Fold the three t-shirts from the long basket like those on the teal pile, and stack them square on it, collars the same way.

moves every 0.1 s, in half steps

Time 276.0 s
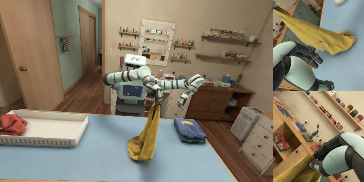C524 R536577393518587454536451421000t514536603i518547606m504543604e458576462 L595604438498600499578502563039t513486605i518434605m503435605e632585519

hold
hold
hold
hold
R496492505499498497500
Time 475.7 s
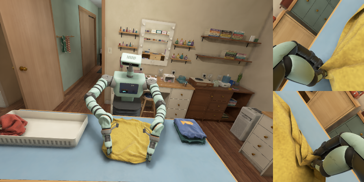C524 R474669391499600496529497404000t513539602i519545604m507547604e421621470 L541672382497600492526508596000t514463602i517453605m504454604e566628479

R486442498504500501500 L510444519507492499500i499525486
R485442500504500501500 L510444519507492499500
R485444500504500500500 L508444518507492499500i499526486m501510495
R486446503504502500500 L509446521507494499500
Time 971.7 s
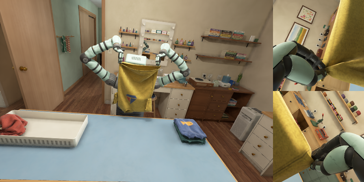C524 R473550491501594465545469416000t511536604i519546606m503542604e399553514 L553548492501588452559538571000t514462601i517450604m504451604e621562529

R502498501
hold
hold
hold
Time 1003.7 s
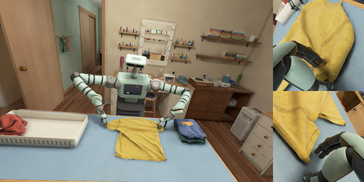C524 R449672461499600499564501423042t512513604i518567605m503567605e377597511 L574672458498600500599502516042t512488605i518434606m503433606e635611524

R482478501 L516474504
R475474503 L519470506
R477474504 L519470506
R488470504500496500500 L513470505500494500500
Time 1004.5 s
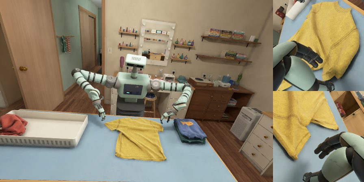C524 R444659462498600499568500427042t512513604i518567605m503567605e376590520 L580659460498600500596502528042t512488605i518434606m503433606e637602530

R501468507500494500500 L503468508500486500500
R500480504500496500500 L502480505
R499492502
L500498500
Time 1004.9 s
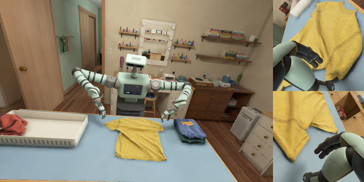C524 R444656462498600499570500429042t512513604i518567605m503567605e376589522 L580656460498600500595502532042t512488605i518434606m503433606e637599533

hold
R501492503i500499500 L499492504500498500500
R512470507502500501500 L490470509501486498500
R524446510503500503500m500499500 L484446513501474496500t500499500m500501500
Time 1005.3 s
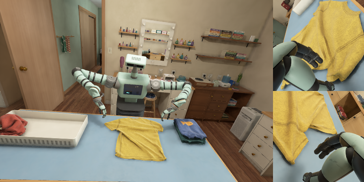C524 R446652463498600500570502429042t512512604i518566605m503567605e376589522 L579652461499600500592501539042t512488605i518434606m503433606e637597534

R527436509505500504500 L481436514503470497500
R529434509505500504500 L481434514503468497500i500501500
R529434508503500503500 L482434512504468495500
R530436506503500503500t501501500e513484473 L482436512504470495500
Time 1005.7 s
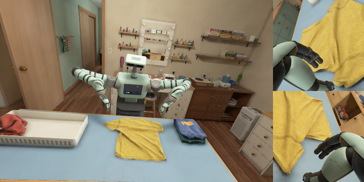C524 R452637465494600503570506429041t512512604i518566605m503566605e377587518 L576638464502600503580496560041t512487605i518434606m503434606e636591537

R530436506505500504500 L481436514503470497500
R529434508505500504500m500499500 L481434514503468497500m500501500
R529436509503500503500i500499500 L480434513503468497500
R529436508504502501500 L480436513503470497500
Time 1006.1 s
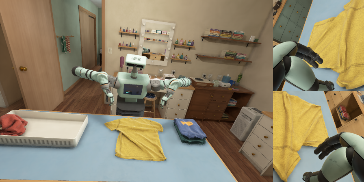C524 R459623466491599506569510429040t513513604i518566605m503565605e381583512 L573624468504600506563493578040t512487605i518434606m503435606e635588536

R529438509507508503500 L478438513506474496500e491490464
R530442512509516506500 L476440512510476497500
R532442513507520505500 L477442510510478497500
R531440515507522505500 L477442510510480496500
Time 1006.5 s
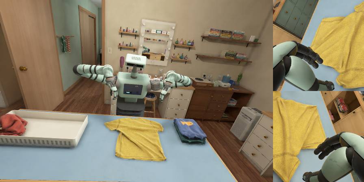C524 R466610468489599513559517421040t513513604i518565605m503565605e387576504 L568611471505599513547486587040t512487605i518434606m503435606e632586528

R531440515509522506500 L476440512509480495500
R531440515509522506500 L476440512508478497500
R529440514509520506500 L475440509510478497500
R528442516509520506500 L475442509510478496500
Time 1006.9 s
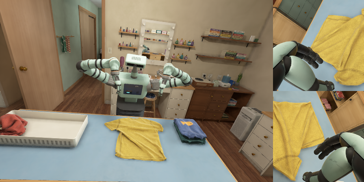C524 R473597472488597522545525414040t513513604i518565605m503565605e397567499 L563598473505598521531478592040t512487605i518434606m503435606e626579518

R530442516507522505500 L477442510509478495500
R529444514507520505500 L479444509508480497500
R515464510506512502500 L486464507
L494486504
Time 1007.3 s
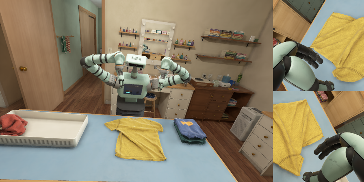C524 R478587474488595528533530411040t513513604i518565605m503565605e405558499 L560589475505596526521473594040t512487605i518434606m503435606e620570514

L499496502500498500500
R500498500 L499498502
hold
hold
hold
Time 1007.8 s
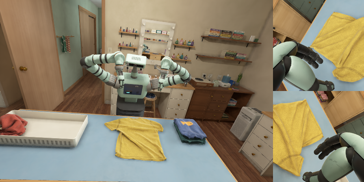C524 R479588474488595528533530411040t513513604i518565605m503565605e406558498 L560589475504596527520473594040t512487605i518434606m503435606e620570514

R499498504
R498498506 L499498504
hold
hold
hold
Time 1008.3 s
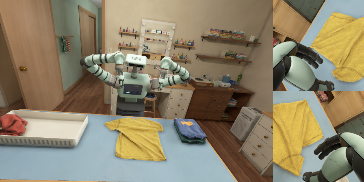C524 R478588474488595528534530411040t513513604i518565605m503565605e405558499 L560589476504596527520473594040t512487605i518434606m503435606e620570514

B504502500
B514508500
B525514500
B529517500
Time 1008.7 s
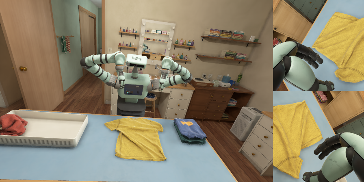C524 R481587470489596527534530411040t513513604i518565605m503565605e409559493 L562588471505596526520474594040t512487605i518434606m503435606e623570508

B523514500
L502496505 B511507500
hold
hold
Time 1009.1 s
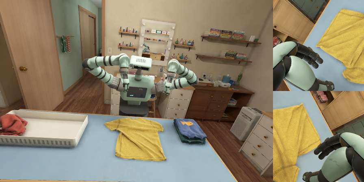C524 R487588462488595528533531411040t513513604i518565605m503565605e413558488 L569590463504596527520473594040t512487605i518434606m503435606e628570503

hold
hold
hold
hold
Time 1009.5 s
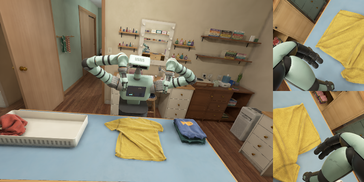C524 R486588462488595528533531411040t513513604i518565605m503565605e413559487 L568589464504596527520473594040t512487605i518434606m503435606e627570503

hold
hold
hold
R498520478496498499500t500501500i500499500m500499500 L495520476497502501500t500499500i500501500m500501500
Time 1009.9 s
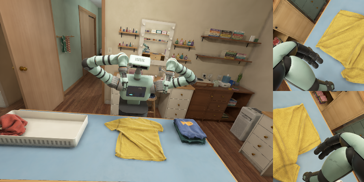C524 R486587463488595528534530411040t513513604i518565605m503565605e413558487 L567589465504596526520473594040t512487605i518434606m503435606e627570503

R501542451494496498500t500502500i500498500 L492542449493504501500
R500550442493496497500t500505500i500497500m500498500 L494548441493504501500t501494499i500504499m500502499
R499548448491496496500t500502500i500498500 L494548446490504503500t500497500i500502500m500502500
R497546454491496496500t500503500i500497500m500498500 L490546451490504503500t500495499i500505499m500502499
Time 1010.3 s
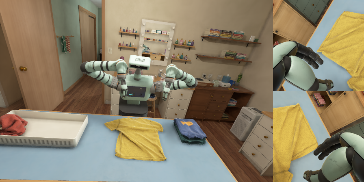C524 R486599451489597523537525410034t513516604i518563605m503563605e412565482 L566600452504598521523478595034t513484604i518437605m503437605e627577497

R497546454491496496500t500508499i500494499m500496499 L491546453490504503500t500499500i500501500m500502500
R498546452491496496500t500502500i500498500m500499500 L492546451490504503500
R499548450491496496500m500499500 L491548447491504501500i500500501m500502500
R499548448491496496500 L490550444491504501500t500497500i500503500m500501500
